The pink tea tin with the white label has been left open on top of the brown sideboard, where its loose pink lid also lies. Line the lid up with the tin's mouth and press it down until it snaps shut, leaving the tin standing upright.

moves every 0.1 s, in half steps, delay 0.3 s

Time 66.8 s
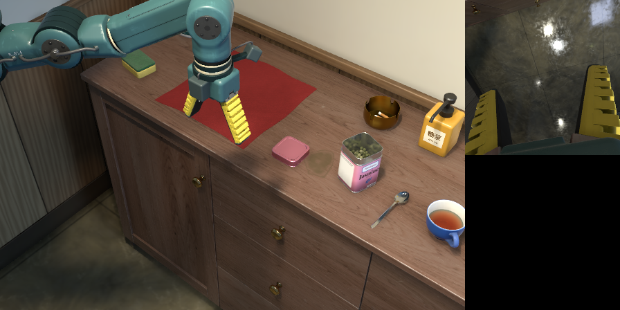C544 R490690455500600500575500434092e423655478

hold
B503500500
B511500500
B523500500
B535500500
B544500500
B552500500
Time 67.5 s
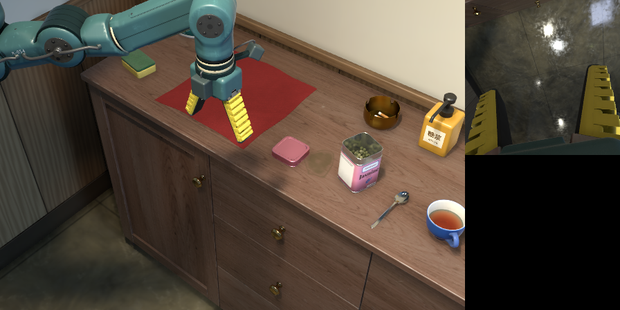C544 R492690457500600500575500434092e424655479

B559500500
B563500499
B565500499
B566501500
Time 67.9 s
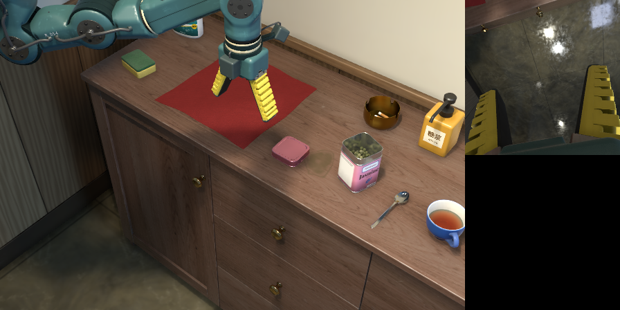C544 R505690472500600500575500434092e436655493

B564501500
B560500500
B554500500
B546500500
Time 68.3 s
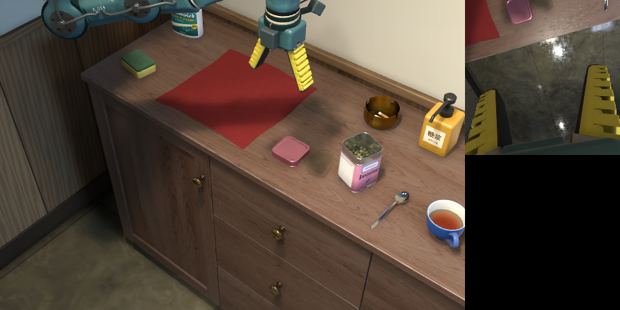C544 R526690496500600500575500434092e459655520

B537500500
B527500500
B516500500
hold
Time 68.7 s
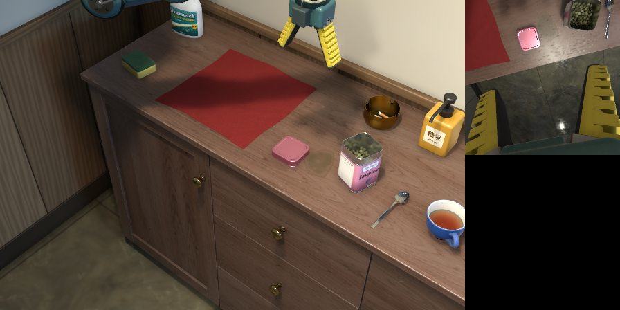C544 R539690511500600500575500434092e470655532

hold
hold
hold
hold
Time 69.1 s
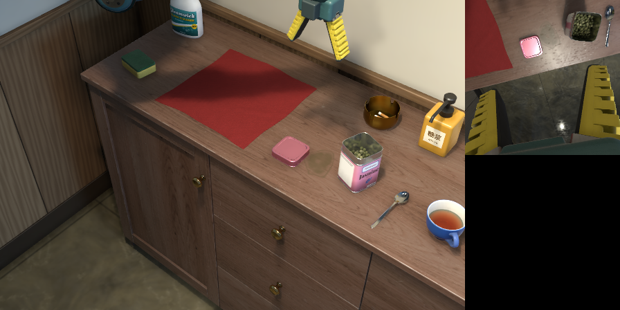C544 R543690515500600500575500434092e476655538

R500502500
R500508500e500508500
R500520500e500520500
R500532500e500534500
R500544500e500542500
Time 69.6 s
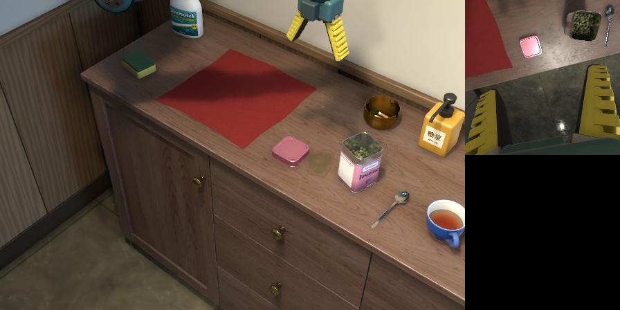C544 R543690515500600500575500434092e475655538

R500552500e498546500
R500550500e498546500
R500544500e500544500
R500540500e500542500
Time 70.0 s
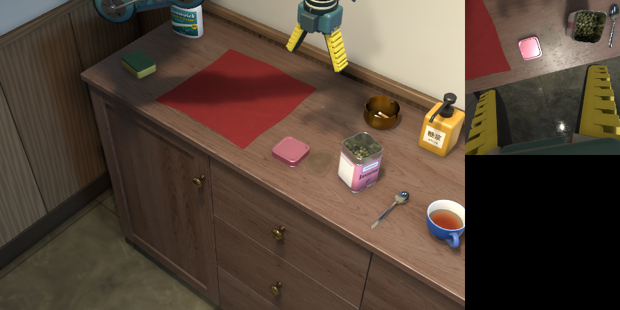C544 R543698515500600500575500434092e475662538

R500540500e500540500
R500542500e500540500
R500538500e500540500
R500540500e500540500
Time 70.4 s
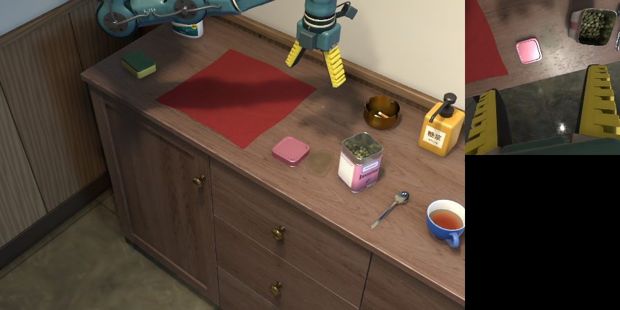C544 R543709515500600500575500434092e475674538

R500538500e500538500
R500536500e500538500
R500536500e500538500
R500538500e500538500
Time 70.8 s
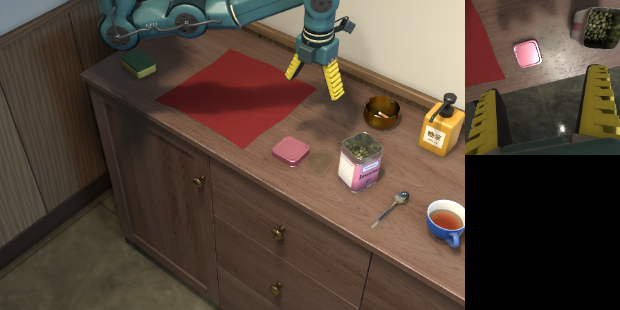C544 R543718515500600500575500434092e475682538

R500538500e500536500
R500534500e500534500
R500526500e502530500
R500514500e502522500
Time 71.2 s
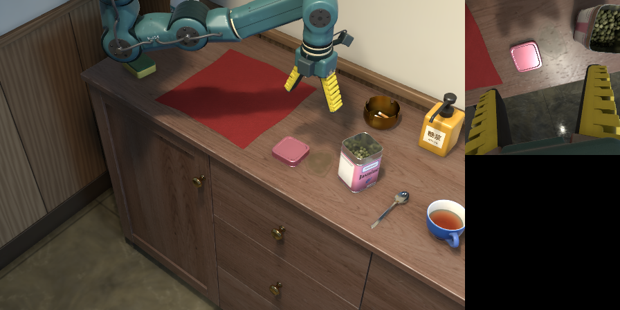C544 R543725515500600500575500434092e475688538

hold
hold
hold
hold
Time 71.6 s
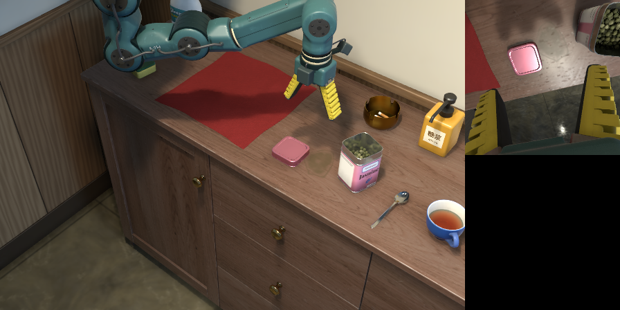C544 R543730515500600500575500434092e475695538

R496508502
R492514506
R486526509
R481536513
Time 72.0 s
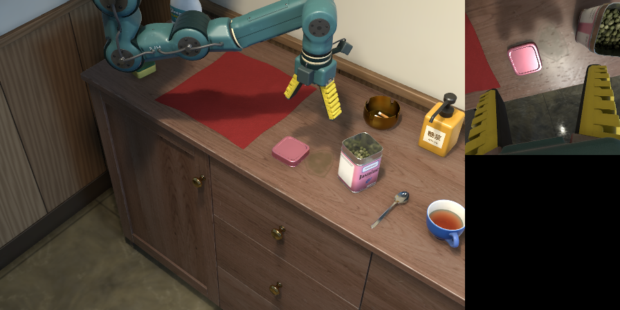C544 R543730515500600500575500434092e476695538

R479546515
R479552517
R479560515500498500500
R481564515
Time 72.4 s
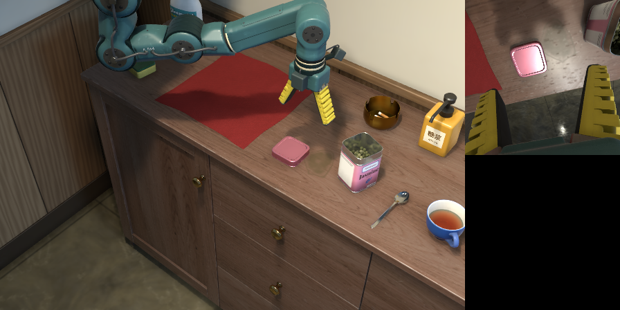C544 R539736517500600500575500434092e472698539

R486566511
R488564508
R492560504
R496550502
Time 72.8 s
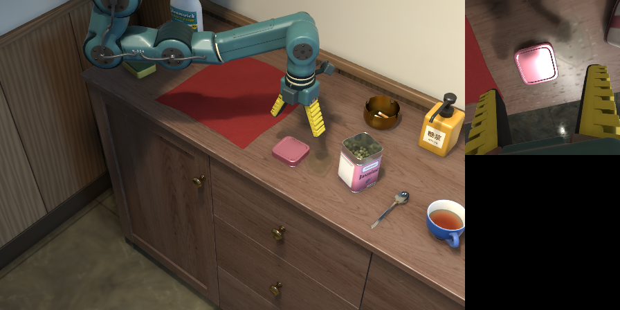C544 R535751521500600500575500434092e464704541

R498538500
R498526500
R498514500
Re504534498
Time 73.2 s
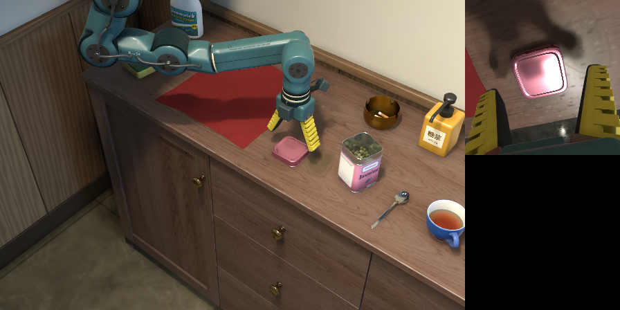C544 R534762521500600500575500434092e462708541

R502500500
hold
hold
R500504500
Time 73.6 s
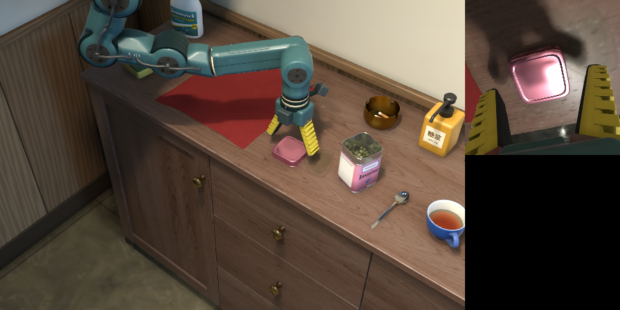C544 R534764521500600500575500434092e462710541

R500510500
R500516502
R500520502500498500500
R500522502
R500522502
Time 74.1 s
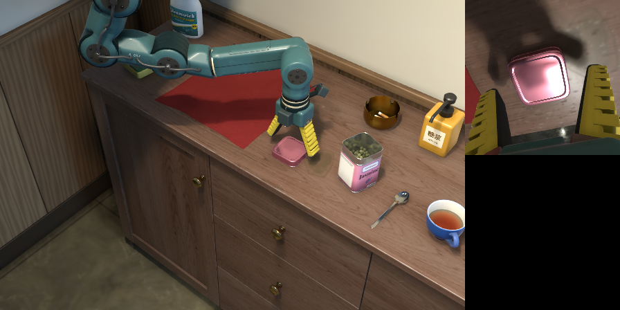C544 R534766521500600500575500434092e462710541

R500518502
R500514500
hold
hold
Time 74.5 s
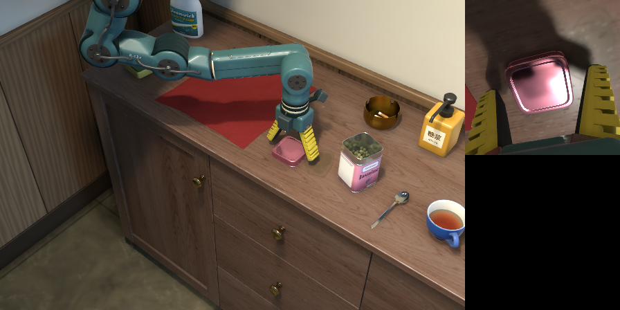C544 R534770522500600500576500435092e461711541

R500500500500500500486
hold
hold
hold
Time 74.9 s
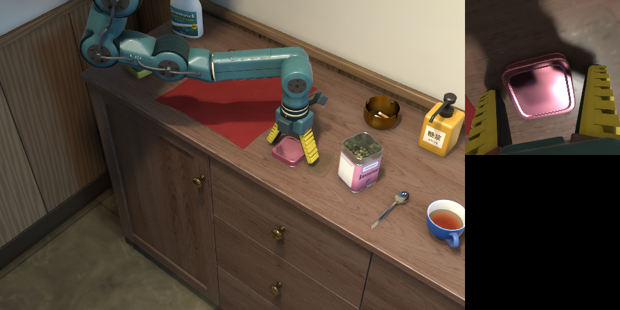C544 R534772522500600500576500435092e462712541

R500500500500500500486
hold
hold
hold
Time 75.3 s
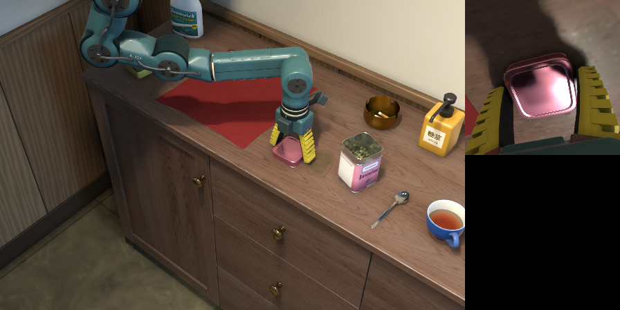C544 R534772522500600500576500435077e462712541

R500502500500500500490
R500502500500500500490
hold
hold
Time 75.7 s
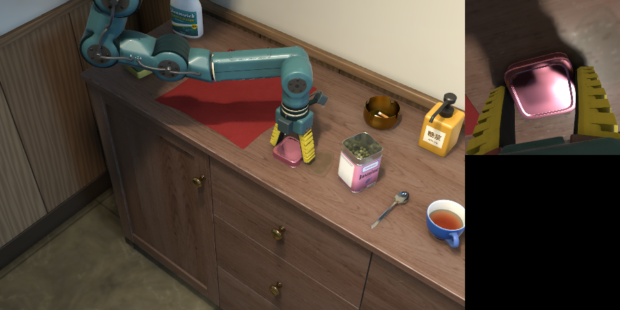C544 R534771522500600500576500435076e462712541

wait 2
R500494500
R500486500500502500500
R502474498
R502464498500504500500
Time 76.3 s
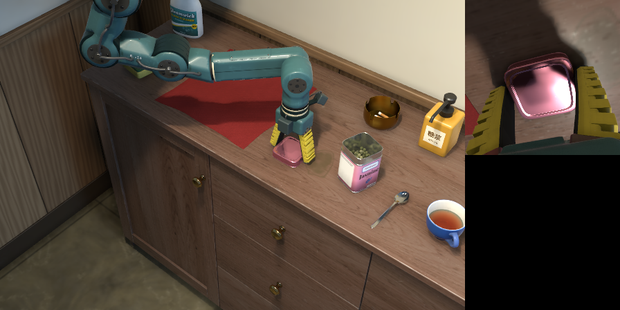C544 R534771522500600500576500435076e462712541

R502452498500504500500
R502444498500504502500
R504440498500506502500
R506438498500508500500
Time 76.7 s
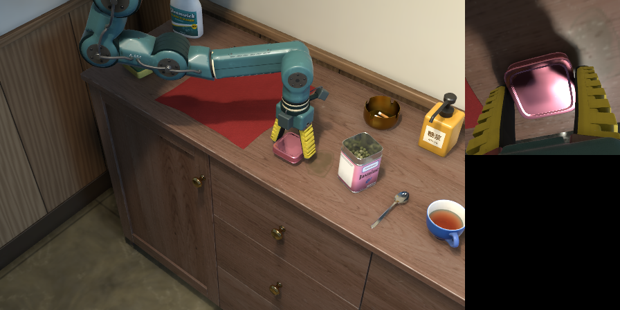C544 R534766521500600500575500434076e462711541

R508438496500508500500
R512438494500506500500
R518440491500508502500
R523444487500508502500
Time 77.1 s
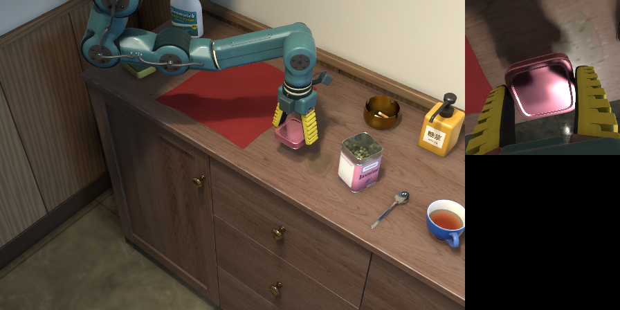C544 R535754521500600500572500430076e463707541

R529452481500508500500
R535458477500510500500e543484488
R541466474500510500500
R547472472500510500500
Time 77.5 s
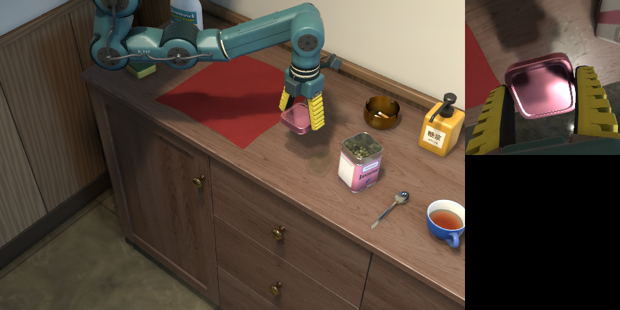C544 R539739519500600500567500426076e472701540

R553482468500510498500
R555490466500508498500
R555496464498508498500
R555500464498508498500
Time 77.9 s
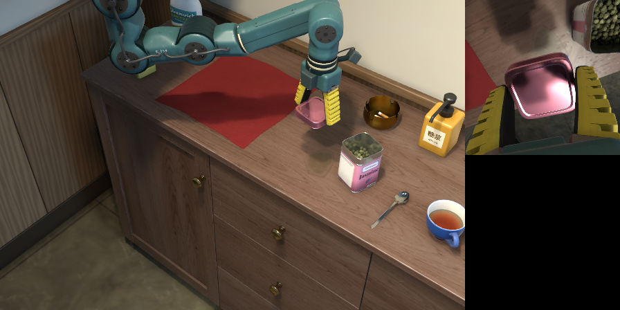C544 R547733513499600500562501422076e480697537

R551502468500508498500
R547504470500508498500
R541510474498508498500
R537512479498508498500
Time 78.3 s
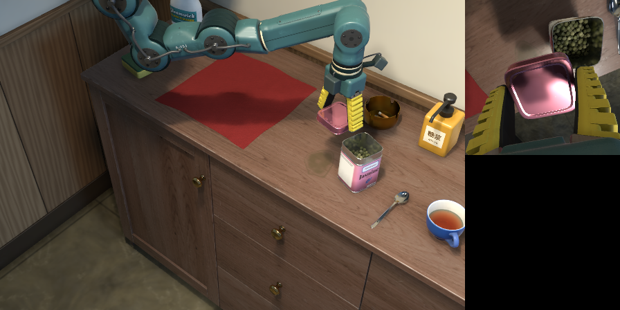C544 R559731506499600500557501418076e492691533

R529514483498506498500
R521514487500504498500
R514512491500504498500
R510510494500504498500
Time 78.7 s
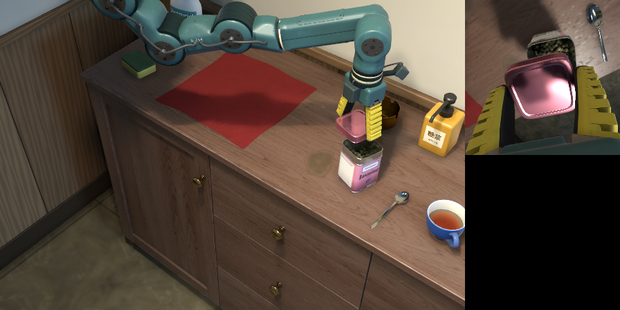C544 R569733500499600500551501414076e502684529

hold
R502504498
hold
hold
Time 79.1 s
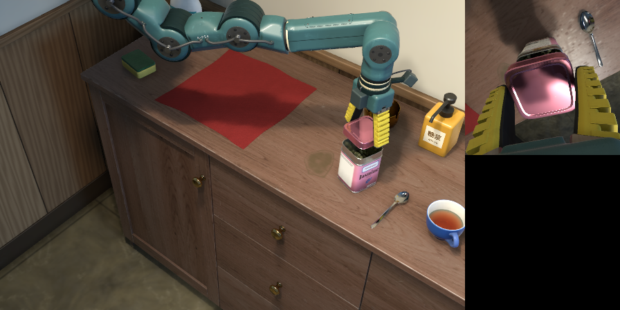C544 R572736498500600501549501413076e504683528

hold
R500504502
R500508502
R498514502
